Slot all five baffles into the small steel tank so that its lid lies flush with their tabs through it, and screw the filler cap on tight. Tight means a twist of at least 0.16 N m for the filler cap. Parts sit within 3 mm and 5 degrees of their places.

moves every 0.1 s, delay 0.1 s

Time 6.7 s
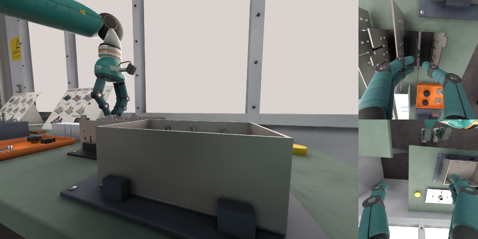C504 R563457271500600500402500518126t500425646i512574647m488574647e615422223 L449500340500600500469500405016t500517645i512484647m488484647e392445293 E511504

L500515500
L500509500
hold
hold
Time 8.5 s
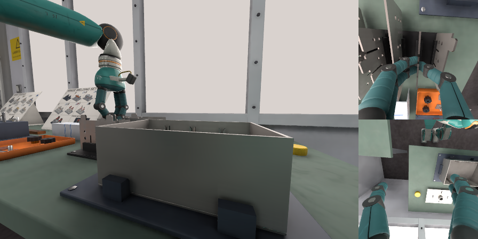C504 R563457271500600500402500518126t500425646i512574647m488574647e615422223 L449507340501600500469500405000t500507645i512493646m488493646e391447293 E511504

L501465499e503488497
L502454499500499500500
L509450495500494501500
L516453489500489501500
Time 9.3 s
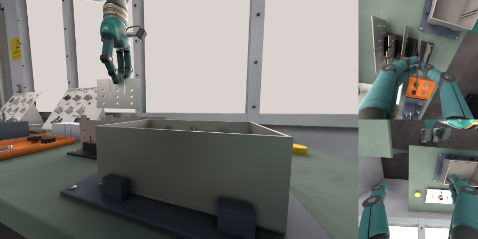C504 R563456271500600500402500518126t500425646i512574647m488574647e615422224 L458477334500600500490500401000t500507645i512493646m488493646e398436294 E511504

L528498481499482501500e516489504
L528500481500482501500
L528500481500481501500
L528500481500481501500
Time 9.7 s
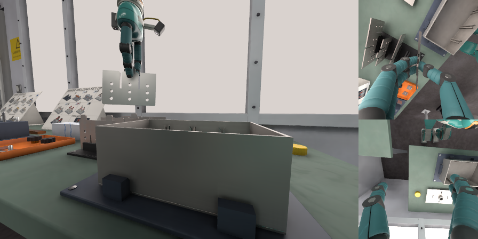C504 R563456271500600500402500518126t500425646i512574647m488574647e615422223 L471476325497600499518500402000t500507645i512493646m488493646e405431295 E511504

L528500481500481501500
L528500481500481501500e521488502
L528500481500481501500e522487501
L528500481500481501500e522489501
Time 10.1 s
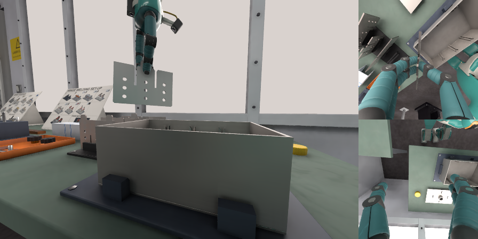C504 R563456271500600500402500518126t500425646i512574647m488574647e615422223 L483477317495600498545501411000t500507645i512493646m488493646e415426297 E511504

L528500481500481500500e523489500
L528500481500481500500e524489499
L527500481500482501500e525490499
L527500481500482501500e526495502
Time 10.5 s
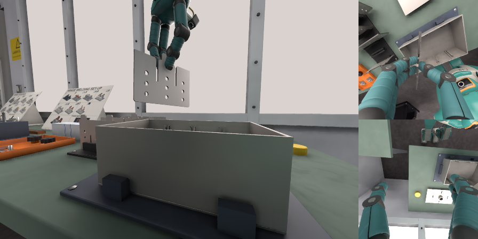C504 R563456271500600500402500518126t500425646i512574647m488574647e615422223 L496477309495600497569501428000t500507645i512493646m488493646e425421298 E511504

L528500482500481501500e526499504
L528501482499481501500e527498502
L528501481500481501500e527500502
L526502482500482500500e525501502
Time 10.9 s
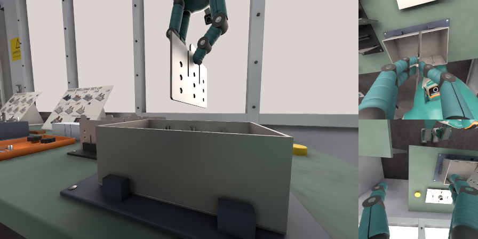C504 R563456271500600500402500518126t500425646i512574647m488574647e615422223 L508477300494600495586503450000t500507645i512493646m488493646e437420298 E511504

L519508487500488500500
L510512493500493500500
L503509497
hold
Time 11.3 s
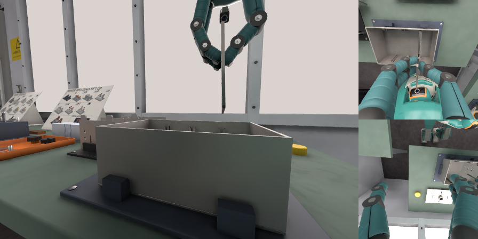C504 R563456271500600500402500518126t500425646i512574647m488574647e615422223 L516481294494600494595503468000t500507645i512493646m488493646e445420299 E511504

hold
hold
L502502502500500502500
L503505503500500504500
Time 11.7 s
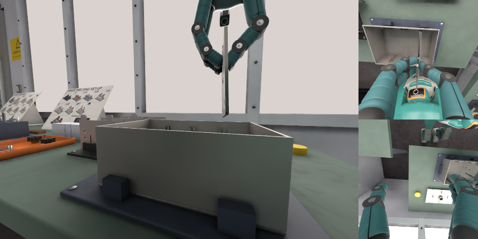C504 R563456271500600500402500518126t500425646i512574647m488574647e615422223 L516482294494600493595503468000t500507645i512493646m488493646e445421299 E511504

L503507502
L501508500
L500506501
L500504503
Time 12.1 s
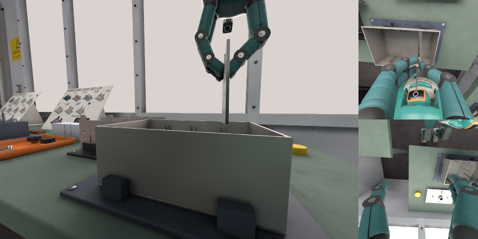C504 R563456271500600500402500518126t500425646i512574647m488574647e615422223 L517484295491599493595507468000t500507645i512493646m488493646e448422300 E511504

L501505502
L500507500501500500500
L499510497503500499500
L498513495505500498500
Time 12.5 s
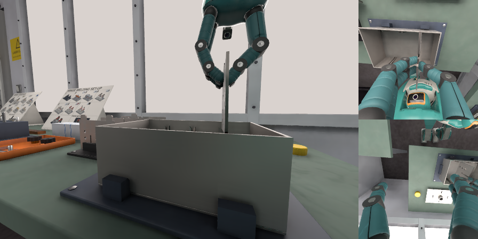C504 R563456271500600500402500518126t500425646i512574647m488574647e615422223 L517488296491599494595507468000t500507645i512493646m488493646e448423301 E511504

L498518495505500498500
L499521496505500498500
L500523498e503504502
L500524499e505506503
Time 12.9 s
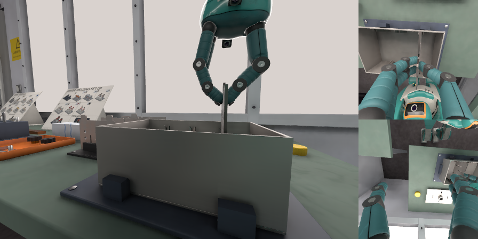C504 R563456271500600500402500518126t500425646i512574647m488574647e615422223 L517494294493600500595507469000t500507645i512493646m488493646e448424301 E511504

L500520500
L499515500
L500510500
L500507500
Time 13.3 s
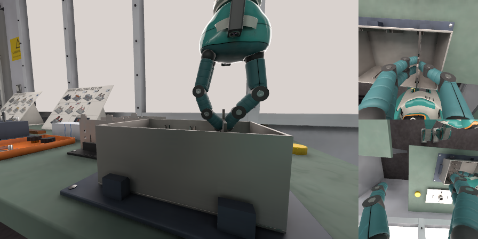C504 R563456271500600500402500518126t500425646i512574647m488574647e615422224 L517504294494600502595506469000t500507645i512493646m488493646e449426303 E511504

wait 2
Lt500480488i500517491m500517491
Lt500493497i500506498m500506498
Lt500501500i500499500m500499500
L500499500t500502500i500498500m500498500
L500492500t500503500i500497500m500497500
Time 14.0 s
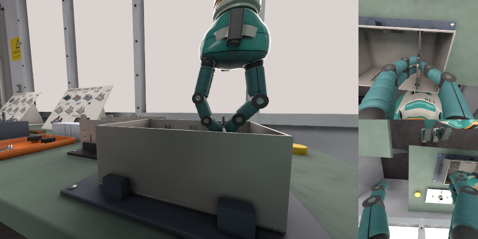C504 R563456271500600500402500518126t500425646i512574647m488574647e615422224 L517506294494600502595506469000t500508645i512493646m488493646e450427304 E511504

L500483501500501500500t500503500i500496500m500496500
L496471505500504500500t500507500i500493500m500493500
L491464512500507500500
L484474520499512500500i500496500m500496500e478496498
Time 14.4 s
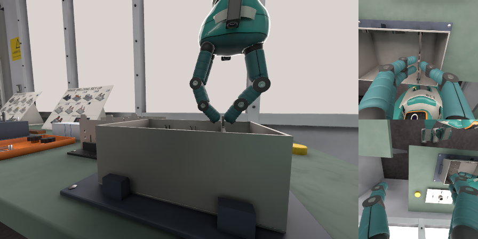C504 R563456271500600500402500518126t500425646i512574647m488574647e615422224 L516499295494600502594506466007t500512645i512488647m488488647e447425302 E511504

L478489526499516500500
L476497528499518500500
L476499529499519500500
L476500529499518500500
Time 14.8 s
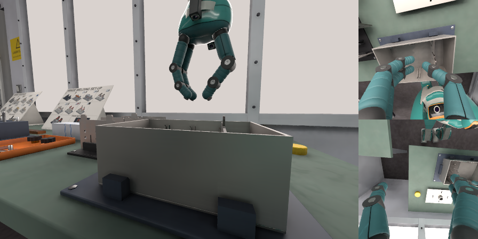C504 R563456271500600500402500518126t500425646i512574647m488574647e615422224 L507491305495600502584505446015t500517645i512484647m488484647e436426303 E511504

L475500529500518500500
L475500528500519500500
L476500528499519500500e479509500
L476500528499518500500e481508499
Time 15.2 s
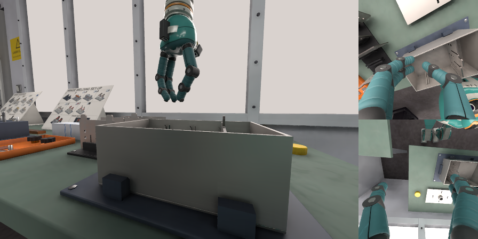C504 R563456271500600500402500518126t500425646i512574647m488574647e615422224 L497491318496600503566505425015t500517645i512484647m488484647e425432304 E511504

L476500529499518500500e482509499
L476500529499519500500e484509499
L476500528500519500500
L476499528500518500500
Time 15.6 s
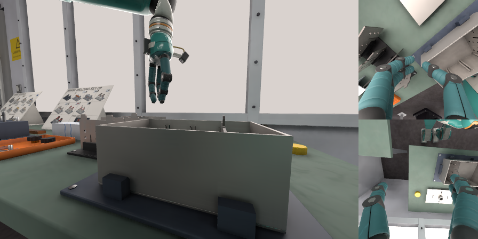C504 R563456271500600500402500518126t500425646i512574647m488574647e615422224 L486491331497600502542503409015t500517645i512484647m488484647e417435304 E511504

L476499528499518500500
L476500529499519500500
L476500529499519499500
L475500528500518499500
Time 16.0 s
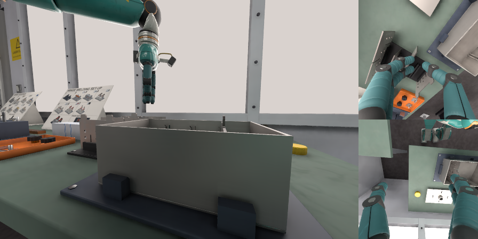C504 R563456271500600500402500518126t500425646i512574647m488574647e615422224 L475491343498600501515502401015t500517645i512484647m488484647e412440304 E511504

L475500528500518500500
L476500529499519500500
L477501528499519500500
L480510525500516500500e501505502
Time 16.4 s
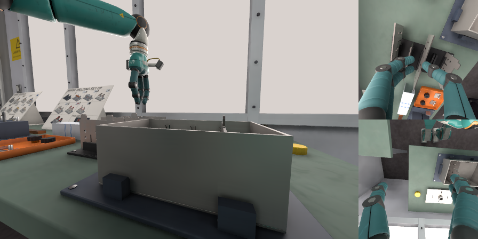C504 R563456271500600500402500518126t500425646i512574647m488574647e615422224 L464491356500600500487500401015t500517645i512484647m488484647e411443305 E511504

L484519519500513500500
L491524511
L497526504501502500500
L499523501501501500500
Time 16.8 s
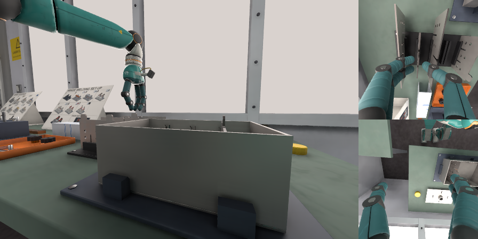C504 R563456271500600500402500518126t500425646i512574647m488574647e615422224 L457498364500600499469500405015t500517645i512484647m488484647e411447306 E511504

L499517500
L500509499
L501503500
hold
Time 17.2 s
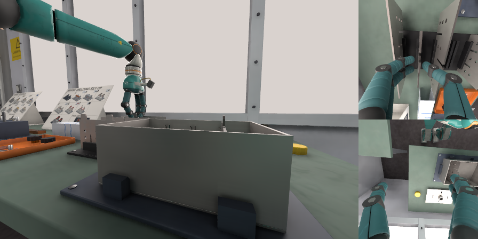C504 R563456271500600500402500518126t500425646i512574647m488574647e615422224 L457505365500600500468500405015t500517645i512484647m488484647e409450307 E511504

hold
L500501498t500497500i500504500m500504500
L499502497499500500500t500496500i500505500m500505500
Lm500505500
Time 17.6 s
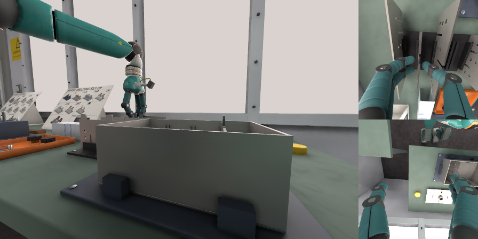C504 R563456271500600500402500518126t500425646i512574647m488574647e615422224 L457506364500600500468500405013t500516645i512486647m488485647e409450307 E511504

Lt500496500i500505500m500505500
Lt500496500i500505500m500505500
Lt500496500i500505500m500505500
Lt500496500i500505500m500505500
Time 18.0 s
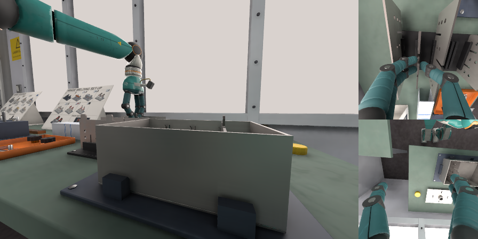C504 R563456271500600500402500518126t500425646i512574647m488574647e615422224 L457506364500600500469500405002t500511645i512491647m488491647e409450307 E511504

Lt500501500i500501500m500501500
Lt500490495i500508496m500508496
Lt500479488i500516491m500516491
L500499500t500471482i500522487m500522487
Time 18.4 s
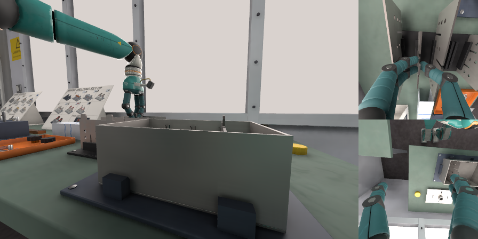C504 R563456271500600500402500518126t500425646i512574647m488574647e615422224 L457506364500600500469500405000t500510645i512493647m488493647e409450307 E511504

L500492500t500473483i500521488m500521488
L501481500
L501466499500499500500
L502453498500498501500t500474484
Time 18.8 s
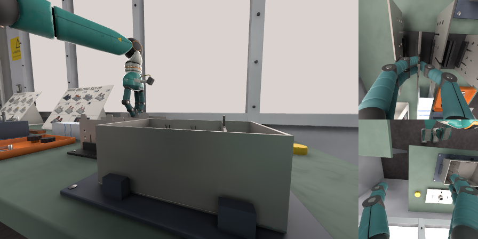C504 R563456271500600500402500518126t500425646i512574647m488574647e615422224 L457501364500600499469500405000t500508644i512494646m488494646e410449306 E511504

L505450492500494501500
L508454485500489501500e506477493
L511466480500485501500
L513478477500483502500
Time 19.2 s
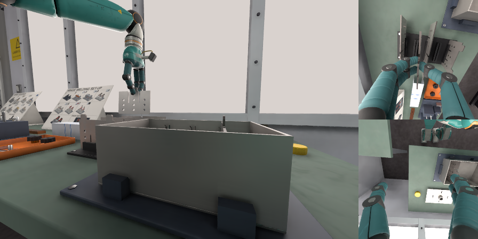C504 R563456271500600500402500518126t500425646i512574647m488574647e615422223 L459481359499600500480500402000t500508644i512494646m488494646e412441305 E511504

L513488476500482502500
L513492476500481501500
L513496476500481501500
L513498476500481501500
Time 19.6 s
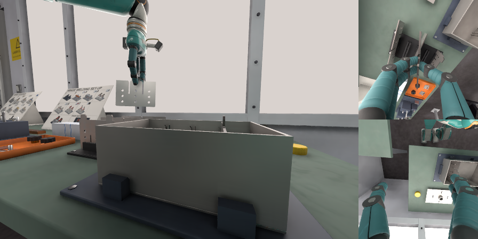C504 R563456271500600500402500518126t500425646i512574647m488574647e615422224 L465476348497600499508500400000t500508644i512494646m488494646e412436302 E511504

L513500475500482501500
L513500475500482501500
L513500476500481501500e502491496
L514500476499481501500
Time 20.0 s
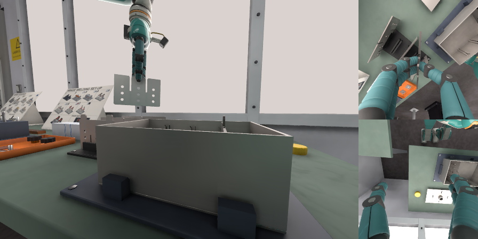C504 R563456271500600500402500518126t500425646i512574647m488574647e615422224 L471476338495600499536501407000t500508644i512494646m488494646e411434301 E511504

L514499475500481501500
L513500475500481502500
L513500476500482501500
L513500476500482501500
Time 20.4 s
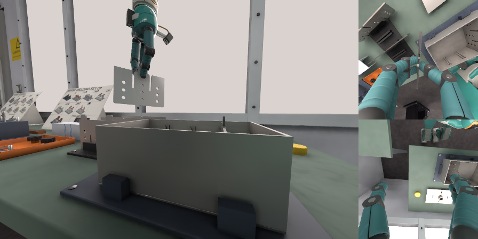C504 R563456271500600500402500518126t500425646i512574647m488574647e615422223 L476476328494600497558502419000t500508644i512494646m488494646e413430299 E511504

L513499476500481501500
L513500476500481501500e507489496
L513500475499482501500e508489496
L514500475499482501500e508490496
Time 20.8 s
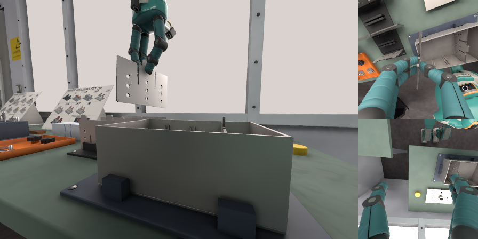C504 R562456271500600500402500518126t500425646i512574647m488574647e615422223 L483477316493600496581503441000t500508644i512494646m488494646e415427298 E511504

L513501476500481501500
L512502478500482502500
L509507483500487501500
L505511490500493500500
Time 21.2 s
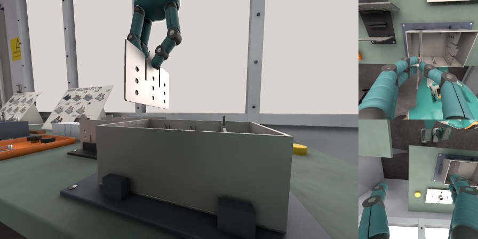C504 R563456271500600500402500518126t500425646i512574647m488574647e615422224 L488478306492599493593505464000t500508644i512494646m488494646e419423297 E511504

L502509496500497500500
hold
hold
hold
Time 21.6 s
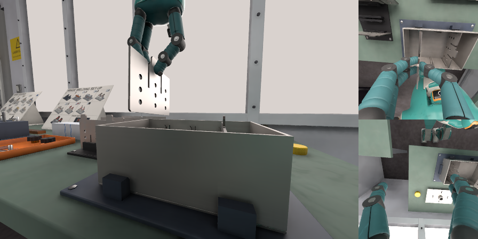C504 R563456271500600500402500518126t500425646i512574647m488574647e615422224 L489481304492599493595505468000t500508644i512494646m488494646e420423297 E511504

L499502501500500501500
L498505502500500502500
L499508501500501502500
L500509501
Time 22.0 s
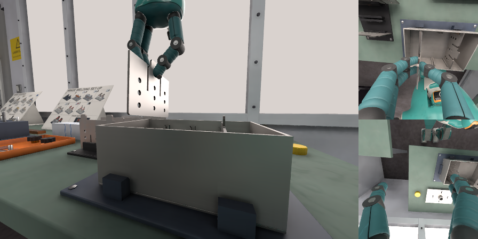C504 R563456271500600500402500518126t500425646i512574647m488574647e615422224 L489483305491599493595507468000t500508644i512494646m488494646e420423297 E511504

L500507502
L500504502
L501504501
L500507500
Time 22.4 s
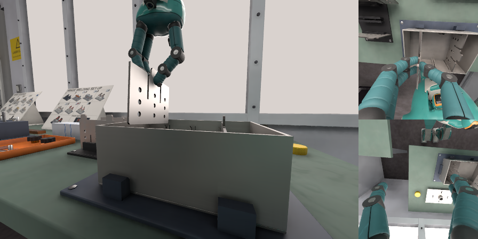C504 R563456271500600500402500518126t500425646i512574647m488574647e615422223 L489486305490599493594507468000t500508644i512494646m488494646e421424298 E511504

L499510498503500499500
L498513495505500498500e495498497
L498517495505500498500
L499521496504500498500
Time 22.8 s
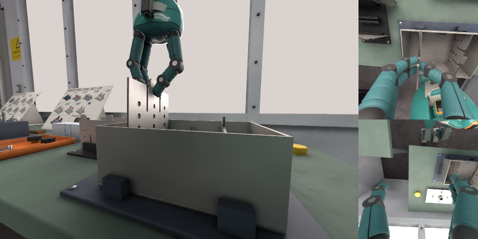C504 R562456271500600500402500518126t500425646i512574647m488574647e615422223 L488491304492600498594507468000t500508644i512494646m488494646e420425298 E511504

L499524498503500499500
L500524499
L500520499500500500500
L500515500
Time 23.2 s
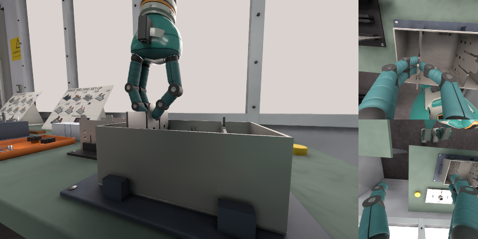C504 R563456271500600500402500518126t500425646i512574647m488574647e615422223 L488502303493600501595507468000t500508644i512494646m488494646e419428300 E511504

L500510500
L500507499
hold
L500500500
